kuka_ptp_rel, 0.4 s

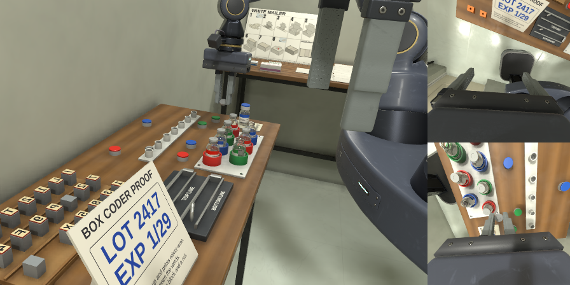R joints 32 28 18 109 -34 45 -64, 415 -314 96, 0 8 -100, 95 -30 -2, 18. L joints -19 -5 -19 113 -23 74 7, 329 292 282, 0 0 -100, 0 -100 0, 110. Torso joints 531. Camera 425 597 353, 0 -92 -38, -100 -4 9

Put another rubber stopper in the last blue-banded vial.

R: PTP_REL {A1 13.04, A2 -3.35, A3 8.01, A4 8.09, A5 13.11, A6 -6.76, A7 -15.61}
R: GRIP(15.3)
L: PTP_REL {A1 0.01, A2 0.10, A3 -0.02, A4 -0.06, A5 0.03, A6 -0.03, A7 -0.03}
